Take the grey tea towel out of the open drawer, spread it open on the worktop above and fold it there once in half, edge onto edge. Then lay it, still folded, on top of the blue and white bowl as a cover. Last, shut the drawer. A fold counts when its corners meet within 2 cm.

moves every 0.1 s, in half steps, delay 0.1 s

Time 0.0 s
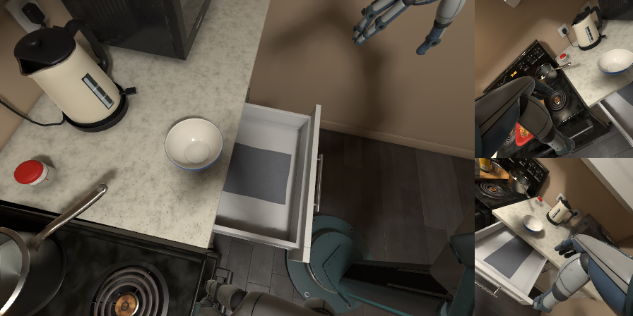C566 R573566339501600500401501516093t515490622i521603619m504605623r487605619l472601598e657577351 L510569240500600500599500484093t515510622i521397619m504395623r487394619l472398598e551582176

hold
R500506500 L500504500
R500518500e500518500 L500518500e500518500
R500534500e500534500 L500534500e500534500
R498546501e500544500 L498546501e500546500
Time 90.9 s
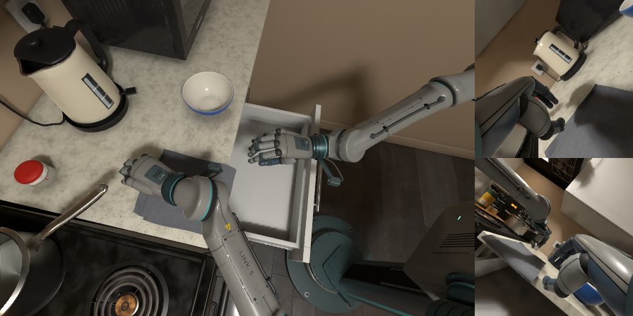C566 R520630307426567497433426497031t515525622i521570623m504570623r488570619l472572608e647586341 L449631293450586506573545448030t515475622i521430623m504430623r487430619l472428608e538610205

L469514497496494501500
L462518496497494503500
L471522497499496503500
L483524496
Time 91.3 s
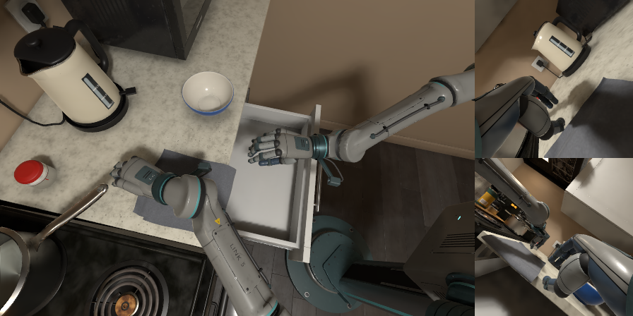C566 R520630307426567497433426497031t515525622i521570623m504570623r488570619l472572608e647586341 L441635292449586502574545450030t515475622i521430623m504430623r487430619l472428608e537610210

L493518499
L497514499
L506508498
L511504496
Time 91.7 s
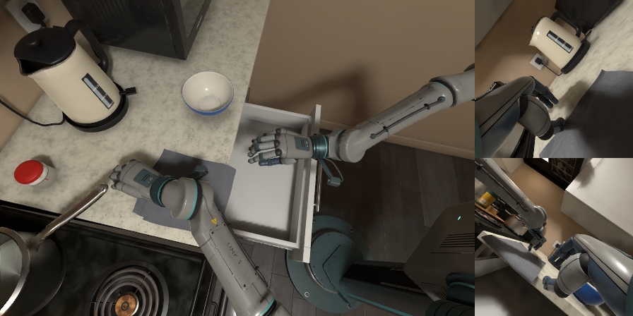C566 R521630307426567497433426497031t515525622i521570623m504570623r488570619l472572608e647586341 L441638292448586502574546451029t515473621i521430623m504430623r487430619l472428608e537611210

L512504493t500502501
L515502494
L517502493
L515502494t500504501
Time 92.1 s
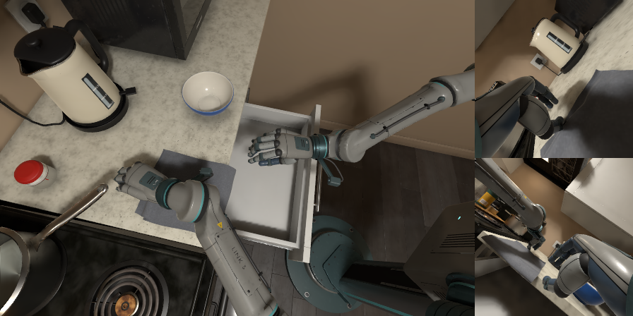C566 R521630307426567497433426497031t515525622i521570623m504570623r488570619l472572608e647586341 L444638290448586502574546451028t515472621i521430623m504430623r487430619l472428608e538611207

L513502495t500505501
L509502496
Lt501506502
hold
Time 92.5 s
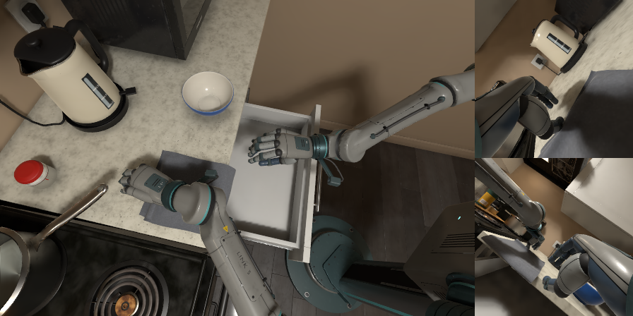C566 R521630307426567497433426497031t515525622i521570623m504570623r488570619l472572608e647586341 L446638290448586502574546451028t515473622i521430623m504430623r487430619l472428608e538611205

Lt501506502
Lt501507501
R497500499
R482498492
R462496485501498502500 Lt501507501
R438494475500498504500
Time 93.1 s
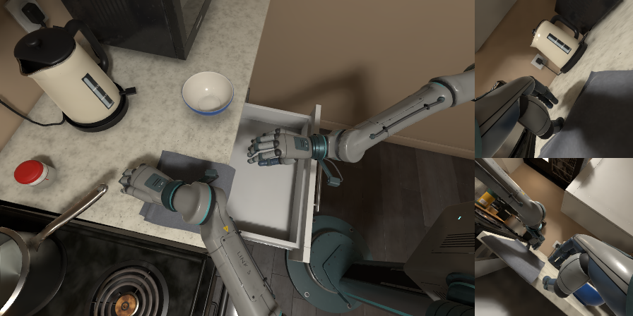C566 R518630306426567497433425497031t515525622i521570623m504570623r488570619l472572608e644587339 L446638290448586502574546451029t515474622i521430623m504430623r487430619l472428608e538611205

R421492469500498506500 Lt502507501
R415490465500496506500
R416490467500496506500
R420496467500498506500
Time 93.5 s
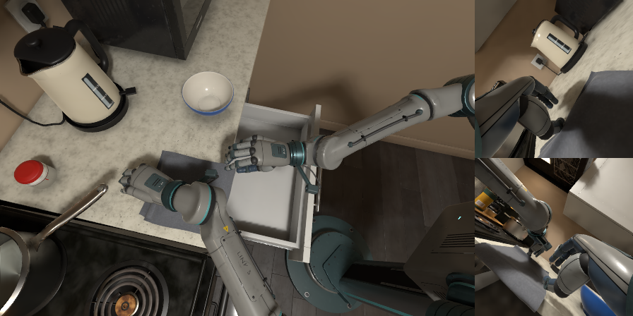C566 R503628301423564495436423496031t515525622i521570623m504570623r488570619l472572608e634592332 L446638290448586502574546451030t515475622i521430623m504430623r487430619l472428608e538611205

R427504469
R435514461499498503500i501510502
R447524459i502512502 Lt499506502
R466534464i502509501
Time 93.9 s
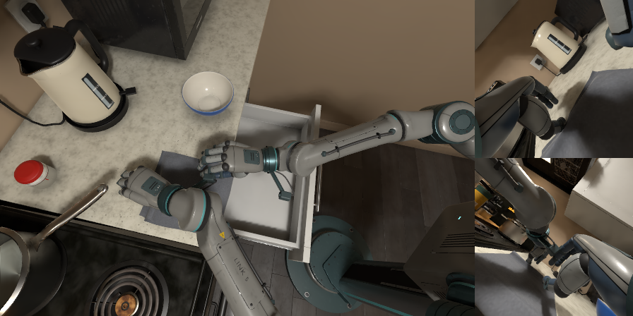C566 R488628296421561494439421496028t515525622i520565622m504570623r488570619l472572608e623604319 L446637289450586506573546448030t517475622i521430623m504430623r487430619l472428608e538611203

R483534485i501503500
R494530491i501500500
R500524489i501496500 Lt501508501
R506518487i501494500
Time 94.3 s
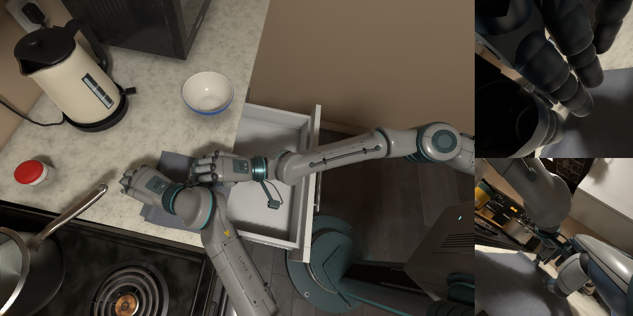C566 R484633293421561493439421497034t515525622i521578623m504570623r488570619l472572608e619611313 L447637289446584504571548449029t514474622i521430623m504430623r487430619l472428608e538612203

R514516486i501492500
R522514485i501491500e513486527 Lt502509502
R528512483i501489500
R525512481i501486499 Lt504510502
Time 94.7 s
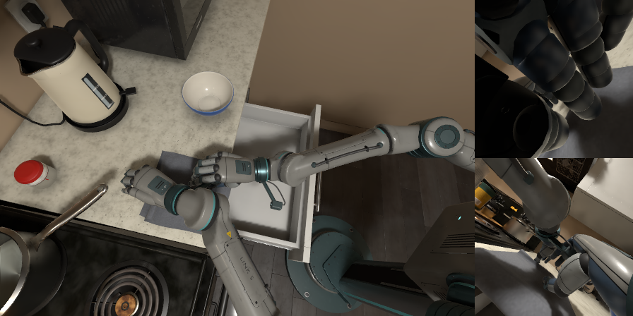C566 R486633293422562493438422498035t515525622i521579623m504570623r488570619l472572608e621608317 L447638290443582505569550448029t513473621i521430623m504430623r487430619l472428608e539612201

R520514481i501485499
Ri501483499 Lt505511502
Ri501484499
Ri501482498 Lt506511502
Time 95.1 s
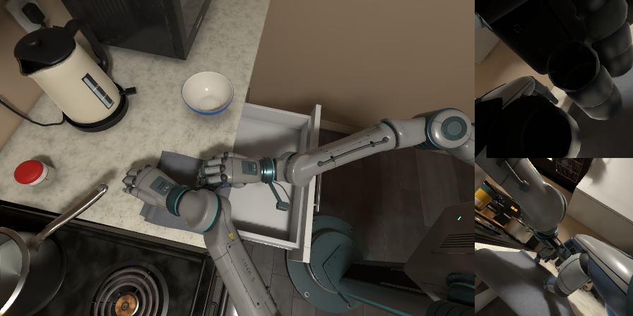C566 R489633292422562494438422498034t515525622i521577623m504570623r488570619l472572608e622606319 L448638290442581506567552447028t513473621i521430623m504430623r487430619l472428608e539612201

Ri501481498 Lt507512502
Rt500494500i501487498m500506500r500506500l500506499
R506512487t500491500i501492499m500509500r500509500l500508499
R503508490i501494499l500508499 Lt508513502
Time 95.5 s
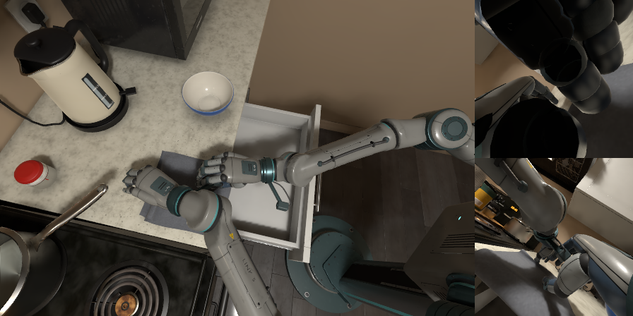C566 R489633292422563494437422498040t515520622i521574623m504576623r488576619l472577607e622606319 L447637290442581506567552447029t514474621i521430623m504430623r487430619l472428608e539612201

R497500499i501495499
R495496504
R493492509i501496500 L493506503496488484500t506512502
R491490514i501497500 Lt506511502
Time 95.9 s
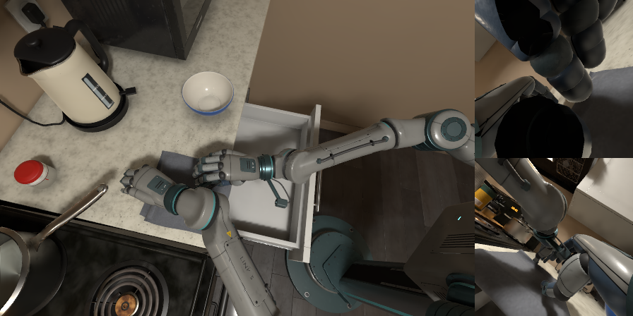C566 R487631294422562493438422496045t515516622i521573622m504579623r488579619l472581607e622606318 L447637289444583503570549449031t516476622i521430623m504430623r487430619l472428608e538612203

R491490521i501499500
R492492529i500501500 Lt505510502
R491492538501502502500i500502500 Lt504509502
R494494543i499505500
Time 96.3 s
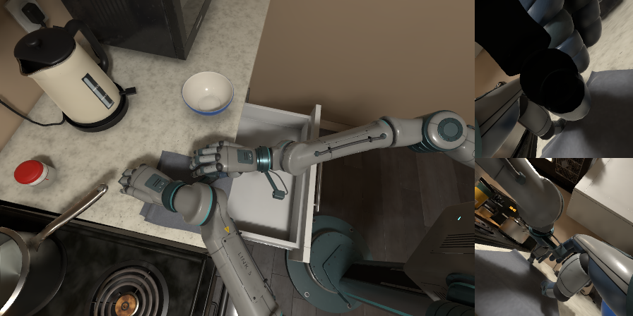C566 R486629300422562494438421496046t515516622i522574623m504579623r488579619l472581607e622609318 L446637289447585501574546450031t517476622i521430623m504430623r487430619l472428608e538611205

R500496549500506500500i499505500 Lt503509502
R504498552500510500500
R504498543500508500500 Lt502509501
R504500531500506500500
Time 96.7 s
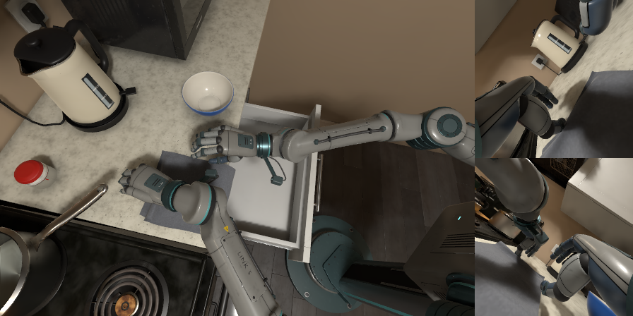C566 R486628310421562498438421499048t515516622i521578623m504579623r488579619l472581607e624608321 L446637289448585501574546451031t516476623i521430623m504430623r487430619l472428608e538611205

R500500517i500501500
Lt502508501
R498502501
hold
Lt501508501
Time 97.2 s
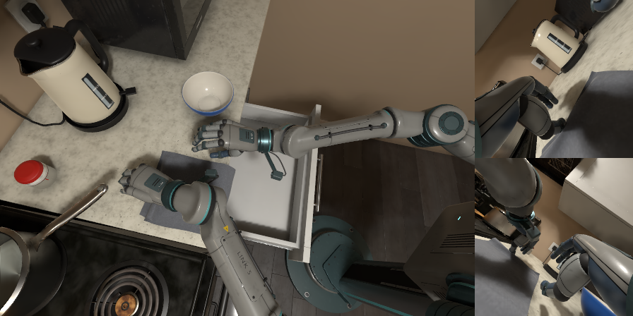C566 R487628313421562499438421499049t515516622i521579623m504579623r488579619l472581607e624607322 L446637290448586501574545451031t516476622i521430623m504430623r487430619l472428608e538611205

hold
R498502501
R496502501 Lt501507501
hold
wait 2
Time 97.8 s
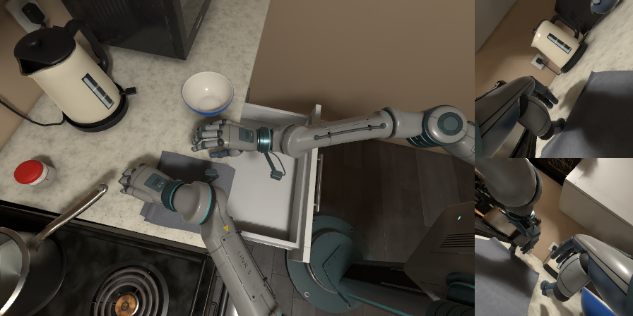C566 R486628313421562499438421499049t515516622i521579623m504579623r488579619l472581607e624608322 L446637290448586501574545451031t515476622i521430623m504430623r487430619l472428608e538611205

Rt500505500i500495500m500495500r500495500l500495501 L498494501
L500480500
Ri500495500m500495500r500495500l500495501 L504464499502502499500t500504501
R501500497t500503500i500497500m500495500r500495500l500495501 L511456496504506499500t499496500
R497500493t500503500i500497500m500496500 L525466486509514494500t499493499
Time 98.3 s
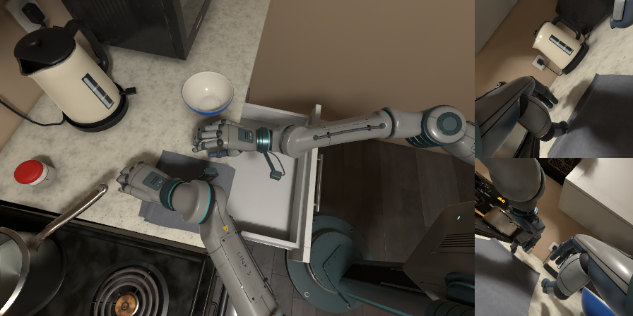C566 R486628313421562499438421500039t515520622i521574623m504574623r488574619l472576608e624608322 L447632289449586502574545450037t516482623i521430623m504430623r487430619l472428608e538609204

R494502490t500504500i500497500 L538482476512522491500
R493502488t500502500i500501500 L544492470515526490500
R492500490t501508498i500497500m500497499 L548496470517528489500
R494500490t500503499i500500501m500499500 L551498471514530488500
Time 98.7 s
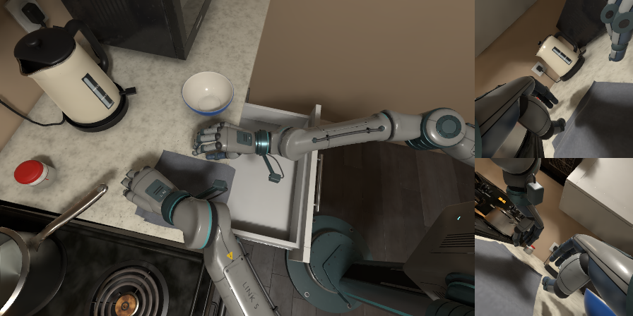C566 R485629311421562499438421499032t515524622i521572623m504570623r488571619l472573608e622609319 L456629285456588518568546443031t515476622i521430623m504430623r487430619l472428608e543610190

R493504488t501508498i500496500m500497500 L553500470514528488500
R491506482t499497501i500499500m500501500 L551506471512522491500
R489510472i500500499 L549516472509514494500
R491516473i500501500m500502500 L542524477
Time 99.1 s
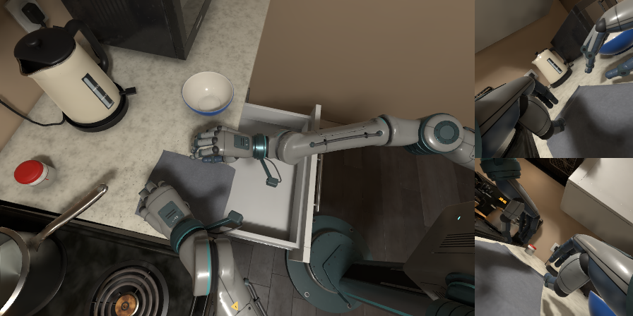C566 R483630307421562499438421499026t515528621i521569623m504569622r488571619l472573608e620610315 L467629279467588533560547435031t515475622i521430623m504430623r487430619l472428608e549613178

R494520479i500501500 L533530485501502497500
R496522491 L517528493
R499520496 L506524498
R504512500 L506514500
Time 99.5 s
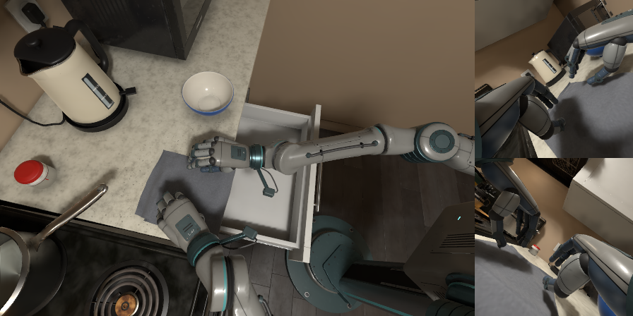C566 R482634303421562499438421500030t515525622i521570623m504570622r488571619l472573608e619613313 L473635277468588535560547435031t515475622i521430623m504430623r487430619l472428608e552614174

R510504498 L512506497
R516498498 L517500495
R520502496 L524498495
R520502496 L524500495
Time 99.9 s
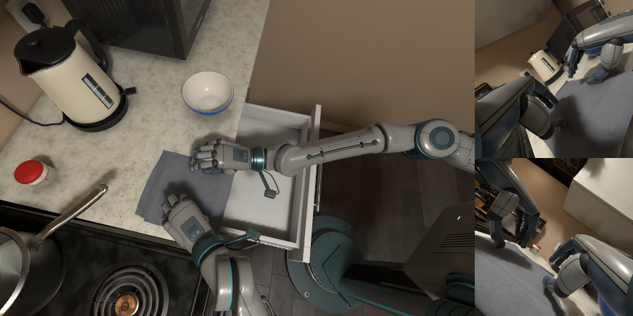C566 R484635303421562500438421500030t515525622i521570623m504570622r488571619l472573608e621610317 L476636276468588535560547435031t515475622i521430623m504430623r487430619l472428608e554614172

R518502497e511490523 L524500495
R516500496 L520500496
R513500499 L514500499
hold
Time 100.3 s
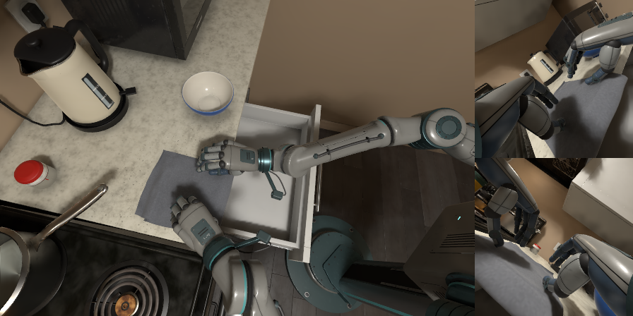C566 R488635302421562499438421500030t515525622i521570623m504570622r488571619l472573608e624607321 L481636275468588535560547435031t515475622i521430623m504430623r487430619l472428608e556615169

hold
hold
hold
hold
R501498497
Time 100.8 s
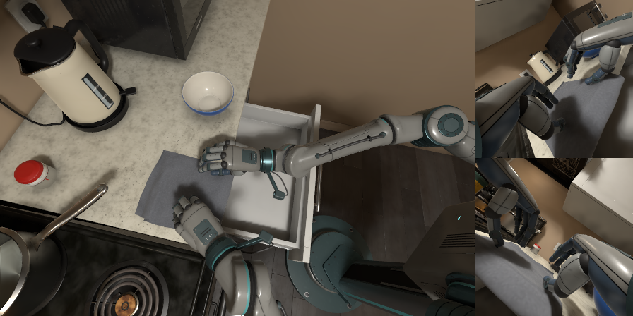C566 R489635302421562499438421500030t515525622i521570623m504570622r488571619l472573608e624607322 L481636275468588535560547435031t515475622i521430623m504430623r487430619l472428608e556615169

hold
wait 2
L500502500
R500502500 L502502499
R504504499 L506502498
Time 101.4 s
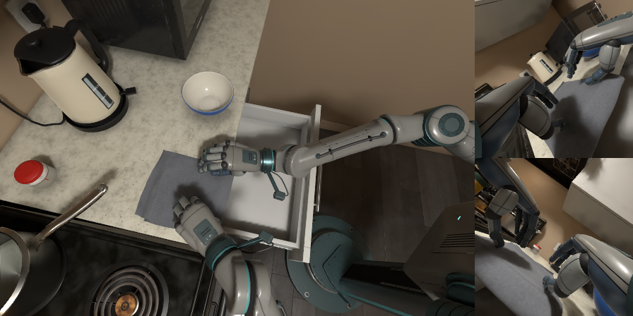C566 R489635302421562499438421500030t515525622i521570623m504570622r488571619l472573608e624607322 L481636275468588535560547435031t515475622i521430623m504430623r487430619l472428608e556615169

R510504498 L512502497
R518502497 L518502497
R522500496 L522502496
R518500497 L517500495
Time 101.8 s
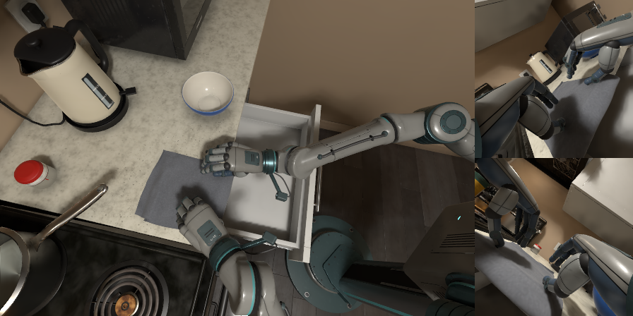C566 R492635301421562500438421500030t515525622i521570623m504570623r488571619l472573608e626605324 L484637274468588535560547435031t515475622i521430623m504430623r487430619l472428608e558615167

R512500497 L514500497
R506502500
hold
hold
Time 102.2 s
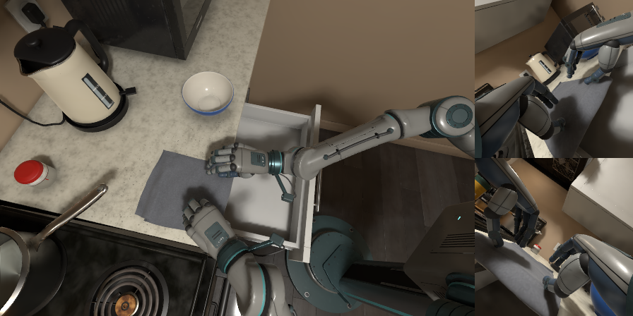C566 R494635301421562499438421500030t515525622i521570623m504570623r488571619l472573608e627603326 L487637274468588535560547435031t515475622i521430623m504430623r487430619l472428608e559615166

hold
R492494501 L492494501
R482488503 L481490506
R465488505 L464490508
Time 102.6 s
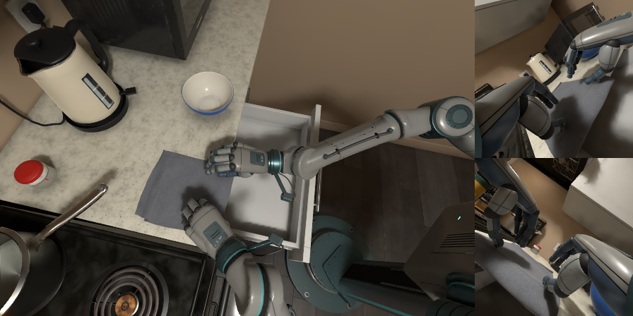C566 R492634301421562499438421499030t515525622i521570623m504570622r488571619l472573608e626604324 L485636274468588535560547435031t515475622i521430623m504430623r487430619l472428608e557615167

R454492510 L452492510
R455500507 L452500510
R465508505 L462508507
R478514504 L475512503
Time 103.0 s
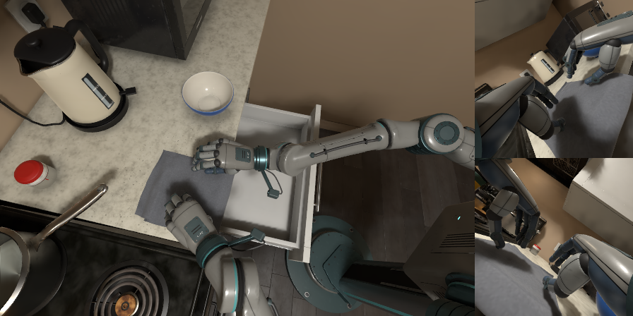C566 R483634303422562499438422499030t515525622i521570623m504570623r488571619l472573608e620611315 L475636276469588535560547435031t515475622i521430623m504430623r487430619l472428608e553614173

R491514504 L490512502
R504510500 L502510499
R513504499 L512504497
R516500498 L520502496
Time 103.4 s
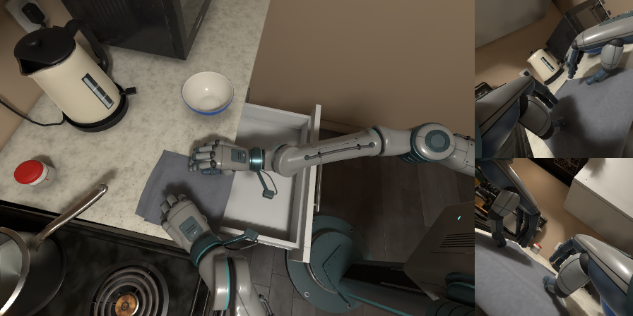C566 R483636303421562499438421499030t515525622i521570623m504570623r488571619l472573608e620613315 L475638276468588535560547435029t515474622i521430623m504430623r487430619l472428608e553614173

R520500496 L520500496
R516502496 L516500498
R511502500 L512500497
R506502498 Lt499502500
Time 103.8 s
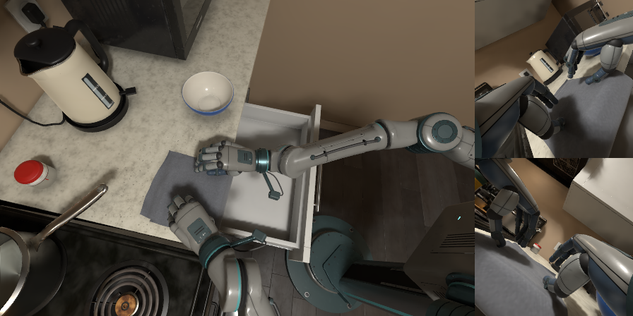C566 R487636302421562499438421500030t515526622i521570623m504570623r488571619l472573608e622610319 L479638276468588535560547435029t515474622i521430623m504430623r487430619l472428608e555615171

hold
R500500500 L500502500
hold
hold
Rt501499500 Lt500502501
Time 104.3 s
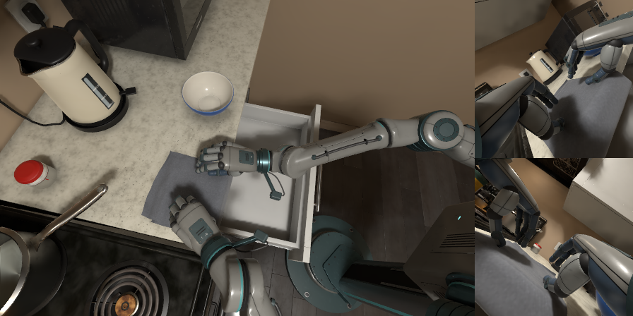C566 R487636302421562499438421500030t515526622i521570623m504570623r488571619l472573608e622609320 L479638275468588535560547435030t515474622i521430623m504430623r487430619l472428608e555615170

R500496500t501498501 L500496500
R498486501 L498486501
R504476509500498500500t500499500 L494476502
R513474521500494500500t500501499 L487468505t500499500
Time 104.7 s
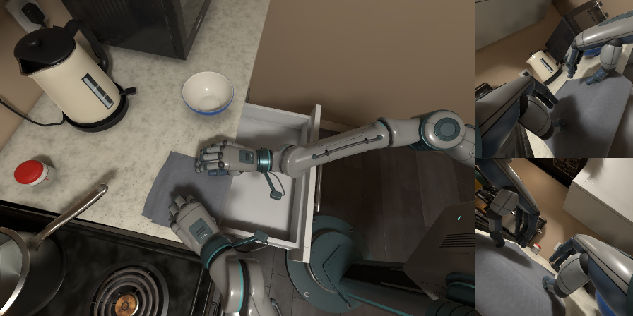C566 R487634302421562499438421499031t515524622i521570623m504570623r488571619l472573608e623607320 L479636275468588535560547435031t515476622i521430623m504430623r487430619l472428608e554614171

R522480539499486498500 L478472511
R533490556499478498500t500501500 L470478516
R541500565499476496500 L464482519
R544502573500476496500 L462484517
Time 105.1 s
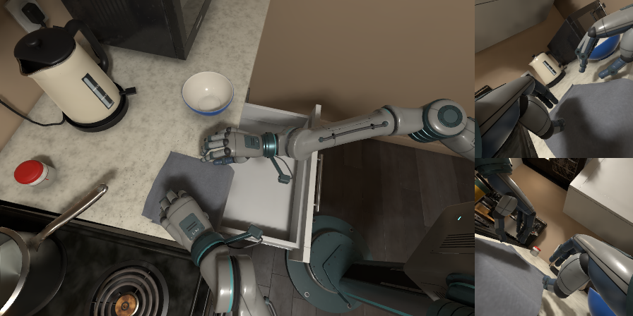C566 R493631311423563490438422492030t516525622i521570623m504570623r488571619l472573608e630615332 L473630278469588535560547435030t515475622i521430623m504430623r487430619l472428608e550613176

R539502566501476497500 L465486516
R532502552500482500500 L474488510
R521502530498488501500 L483494507
R509500512 L493498503
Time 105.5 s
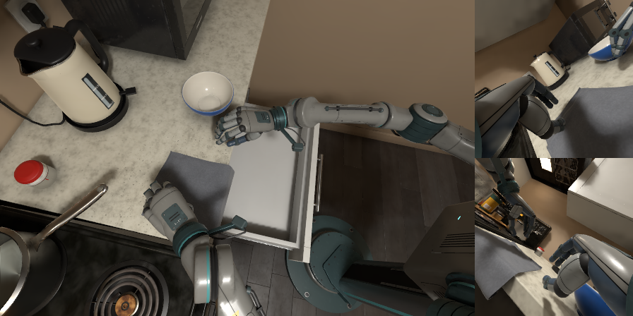C566 R500631323426564479438423483030t516525622i521570623m504570623r488571619l472573608e635626336 L467627281469588535560547435030t515475622i521430623m504430623r487430619l472428608e547611181

hold
hold
hold
L492502507496498495500t500497499i500503500m500503500r500503500l500502500
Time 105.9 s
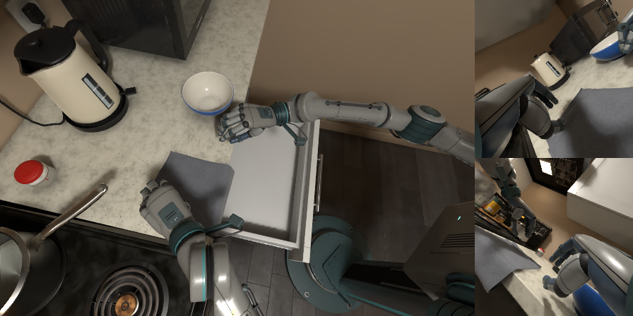C566 R501631324426564478439423482030t516525622i521570623m504570623r488571619l472573608e635627336 L466627281469588535560547435030t515475622i521430623m504430623r487430619l472428608e547611181

L484506513489498489500e480498532
R498502501 L475508523483496485500i500499500m499500500l500502500e472496554
L469512530479494480500t501493499i500501500m500501500
L467512535478492478500t500499500
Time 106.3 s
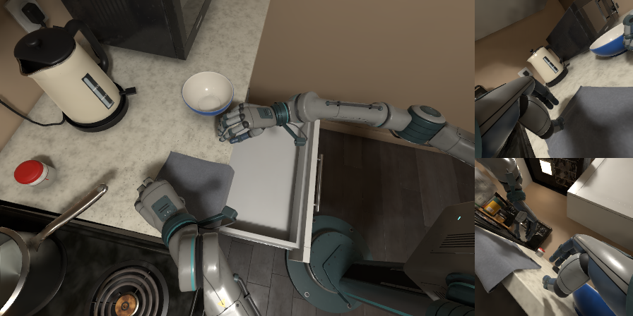C566 R501631324426564478439423482030t516525622i521570623m504570623r488571619l472573608e635627336 L462629284476594526565535433026t515472622i521431623m504432623r487432619l472430608e541610192

L467512535476492477500t500496499i500503500m500503499
L466510533476494477500t499503501i500501500m500501500
L467510530477494479500
L474516526481494486500m500499500
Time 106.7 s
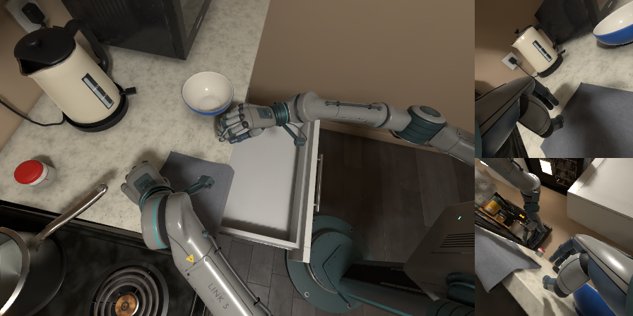C566 R501631324426564478439423482030t516525622i521570623m504570623r488571619l472573608e635627336 L455632291493599508573511432022t515470622i521433623m504434623r487433619l472430608e537605216

L481520518487496490500t500501500
L490526506
L496530501497498499500
L497526499
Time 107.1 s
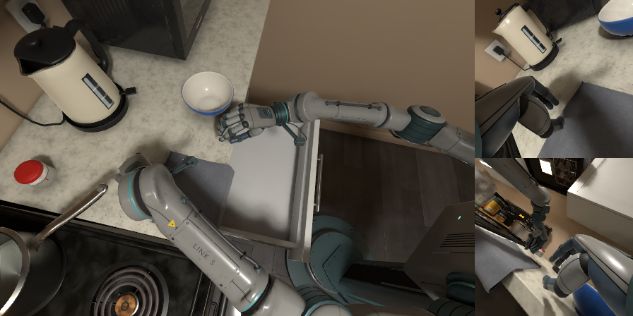C566 R501631324426564478439423482030t516525622i521570623m504570623r488571619l472573608e635627336 L453637294500600500574500433024t515472622i521433623m504433622r487433619l472430608e538605226

L500518500
L500510500
hold
hold
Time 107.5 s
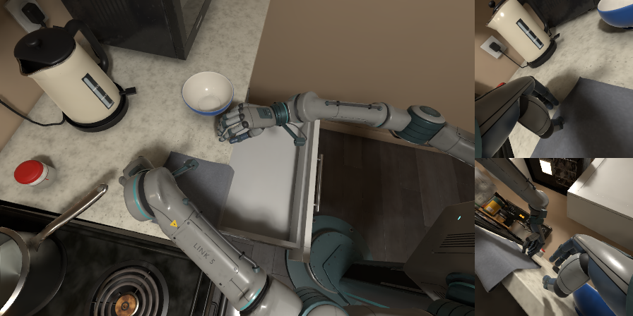C566 R501631324426564478439423482030t516525622i521570623m504570623r488571619l472573608e635627336 L453640294500600500575500434024t515472622i521433623m504433622r487433619l472430608e537605226

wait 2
L502502499t500496500i500503500m500504500r500505500l500503500
R500500500 L503502497
L503502497t500496500i500504500m500504500r500505500
L503502497t500496500i500504499m500504500r500505500l500506500
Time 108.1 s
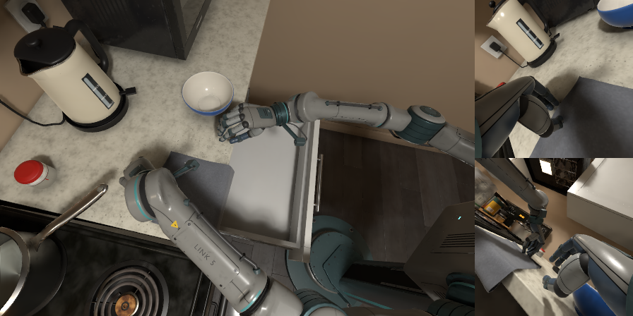C566 R501631324426564478439423482030t516525622i521570623m504570623r488571619l472573608e635627336 L453640293500600500575500434017t515468622i521436623m504436622r487437619l472433608e537605224

L503502497i500504499m500504500r500505500l500507500
L503502497t500497500m500504500r500505500l500508500
L503502497t500497500i501500500m500504500r500505500l500508499
L503502497t500497500m500504500r500505500l500507499
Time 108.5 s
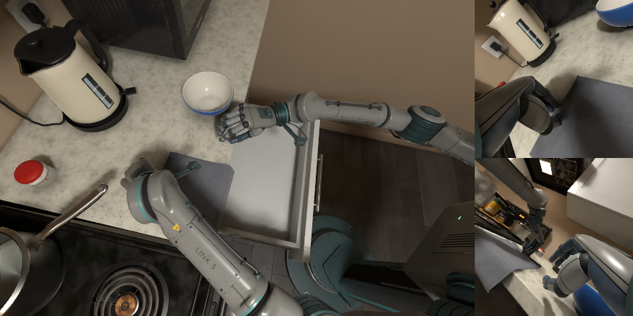C566 R501631324426564478439423482030t516525622i521570623m504570623r488571619l472573608e635627336 L454640292500600500575500434009t515464621i521440622m504441623r487443619l472441608e537606222

L503502497t500497500m500504500r500505500
L503502497t500497500m500504500r500505500l500505499
Lt500497501i500497501m500504501r500505500
Lt500497501i500495501m500504500
